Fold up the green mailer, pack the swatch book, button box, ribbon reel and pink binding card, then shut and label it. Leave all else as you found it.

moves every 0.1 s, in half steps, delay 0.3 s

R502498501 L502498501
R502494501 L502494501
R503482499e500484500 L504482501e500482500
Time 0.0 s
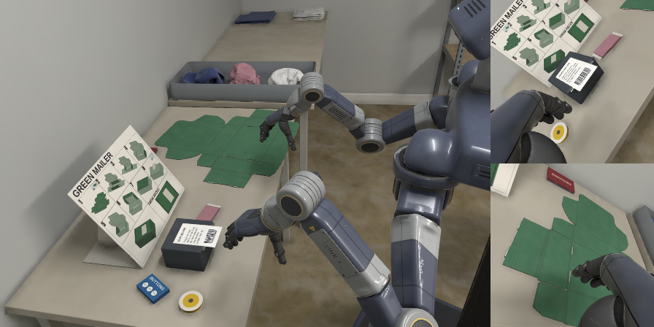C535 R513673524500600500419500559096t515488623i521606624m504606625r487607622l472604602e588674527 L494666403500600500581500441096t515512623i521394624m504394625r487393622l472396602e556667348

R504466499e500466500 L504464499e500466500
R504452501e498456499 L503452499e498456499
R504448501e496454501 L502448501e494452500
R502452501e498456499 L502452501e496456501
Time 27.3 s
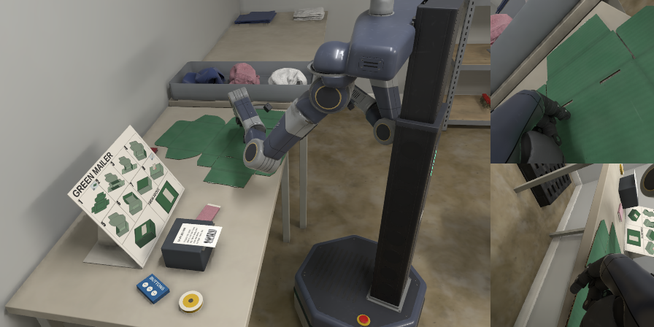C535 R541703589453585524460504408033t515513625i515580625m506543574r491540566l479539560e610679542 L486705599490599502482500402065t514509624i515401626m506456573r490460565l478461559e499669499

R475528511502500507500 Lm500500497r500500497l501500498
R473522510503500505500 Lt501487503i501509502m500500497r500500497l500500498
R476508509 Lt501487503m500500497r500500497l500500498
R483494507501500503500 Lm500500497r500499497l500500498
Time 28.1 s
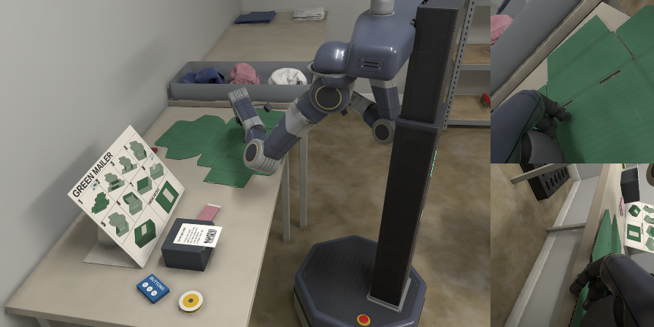C535 R534707592448582525460503408033t517513625i516580625m506543574r491540566l479539560e610681546 L486705599490599503482501402061t514506625i514403626m506456565r490459558l478460553e500669499

R482456504502500507500t497500499i498501500
R472460509501500509500i498501500
R462466513502500507500 Lr500498499
R455470514t497501500
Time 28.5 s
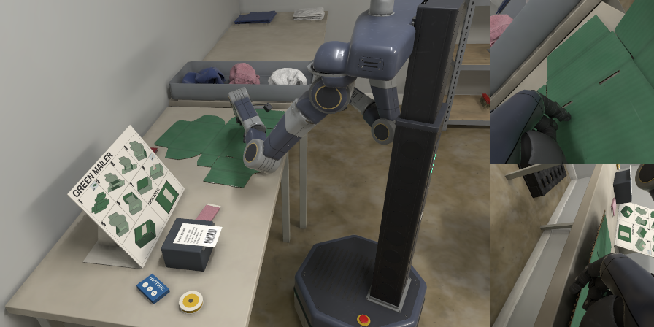C535 R531697593444578526460503408034t516513624i516579625m506543574r491540566l479539560e610682549 L486704599490599503482501402061t514505625i514403626m506455563r490458557l478458551e499669499

R451476515i498502500
R448484516t499500500
R447492518t501500500
R447500518t502500500i499504500
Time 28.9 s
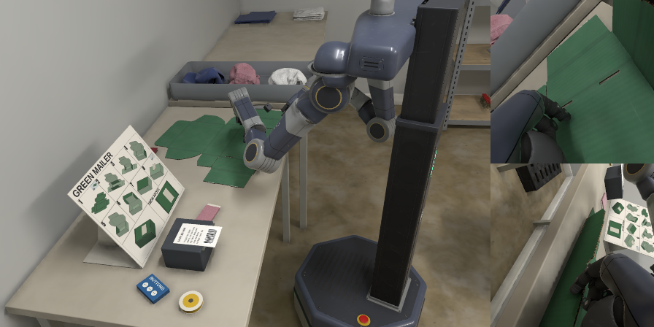C535 R523692595442577527461503408032t513513624i515578625m506543574r491540566l479539560e608686562 L486704599490599503482501402061t513505625i514403626m506455563r490457556l478458551e499669499

R449508519
R451518519i499505500
R463518515
R483510507
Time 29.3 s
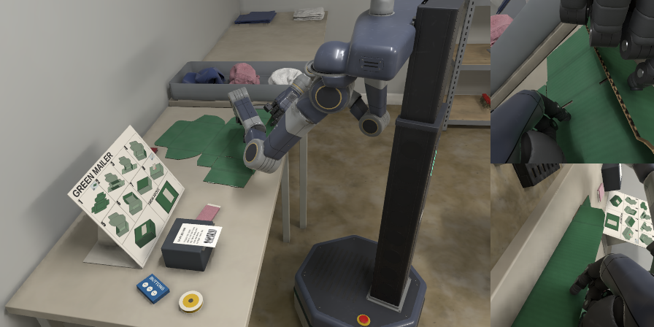C535 R511692600442577527461503408033t515514624i515580625m506543574r491540566l479539560e604687577 L486704599490599503482501402061t513505625i514403626m506455563r490457556l478458551e499669499

Ri499502500
R497502501
hold
hold
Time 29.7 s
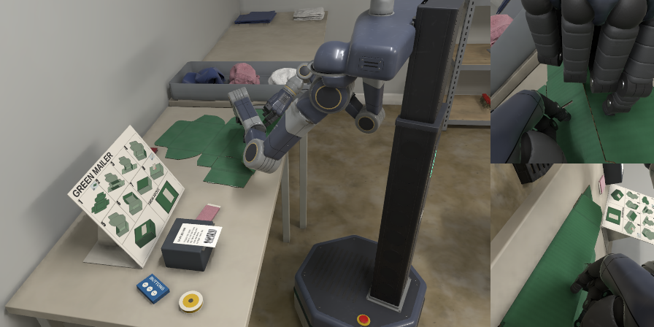C535 R508694601442577526461502408034t515514624i515581625m506543574r491540566l479539560e603687581 L486704599490599503482501402061t513505625i514403626m506455563r490457556l478458551e499669499

Ri499501500
hold
hold
hold
hold
hold
hold
Ri500501500
hold
Ri499500500
Ri499500500
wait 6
Ri500500501
hold
hold
Ri500500499
hold
hold
hold
hold
R502500501
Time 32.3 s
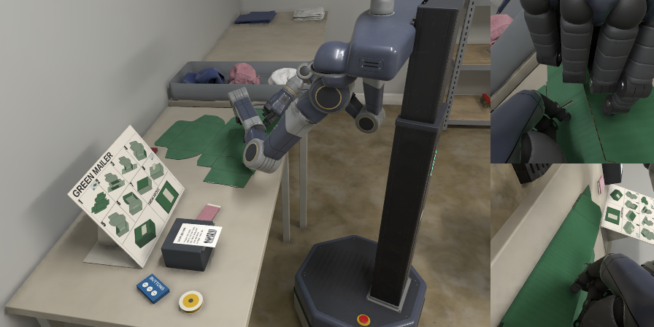C535 R507694601442577526461502408033t515514624i515581625m506543574r491540566l479539560e603687581 L486704599490599502482501402061t513505625i514403626m506455563r490457556l478458551e499669499

R516492497
R532484494
R540486488i500499501
R541490486
R539496486
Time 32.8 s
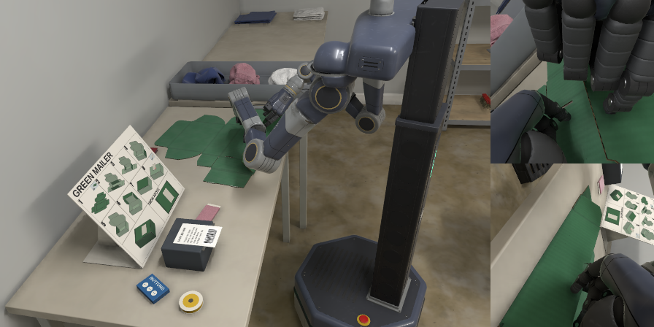C535 R511692600442577527461502408034t515514624i515581625m506543574r491540566l479539560e604687578 L486704599490599503482501402061t514506625i514403626m506455563r490457556l478458551e499669499

R539502486i500499500
R539504486499500496500
R536504487498500493500
R524502491e498496476
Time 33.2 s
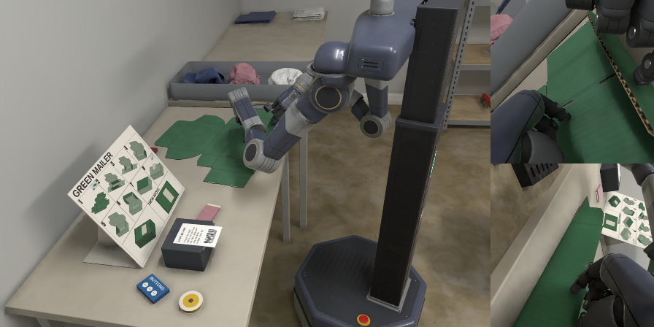C535 R519691597442577527460502408033t515514624i515580626m506543574r491540566l479539560e607687567 L486704599490599503482501402061t514505625i514403626m506455563r490457556l478458551e499669499

R508500496499500497500i500501500e495498490
hold
hold
hold
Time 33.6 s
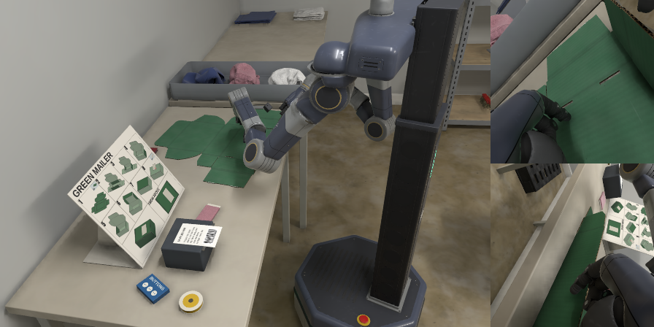C535 R525691595444578526460503408033t515514624i515580626m506543574r491540566l479539560e607686562 L486704599490599503482501402061t514505625i514403626m506455563r490457556l478458551e499669499

hold
R500502500
hold
hold
hold
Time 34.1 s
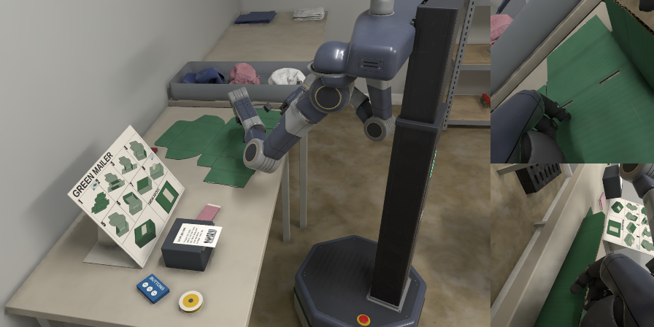C535 R525691595444579526461503408033t515514624i515580626m506543574r491540566l479539560e607686562 L486704599490599502482501402061t514505625i514403626m506455563r490457556l478458551e499669499

R498472482496502492500t500492501i500508500 L499488496t502478502i502519502m500500501r500501501
R491446465492504485500t500483501i500516500 L495458490t502464501i502534501
R471442454489504482500t500481500i500516500 L475452473496502499500t502468498i502530498
R449452451486506478500i500512499 L453464451494504498500t502474494i502525494r499499500
R427472461487506477500 L436480438494506498500t499514498i498485498m500501508r500502507l501502506
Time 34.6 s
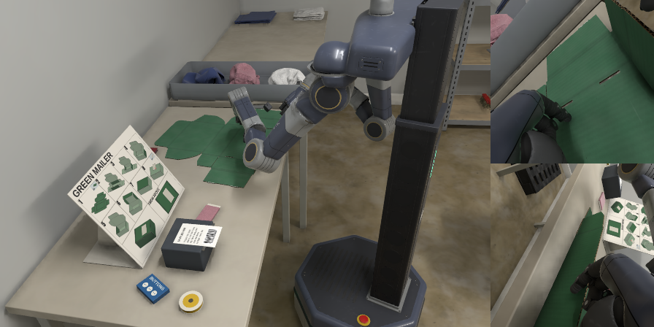C535 R524686591449583525459502409046t515505625i515589626m506543574r491540566l479539560e606687570 L485701598491600501482499402029t515484627i516424629m506455563r490458556l478458551e498668499

R412490473487506477500 L427492433494506498500i498478500
R407498481485506476500 L421496429493506496500r500501505e477480469
R404500485484506478500 L417496428492506497500m500500505r500500502l500500502e472474471
R403502486486506480500 L419494428492506497500r500500502l500500502
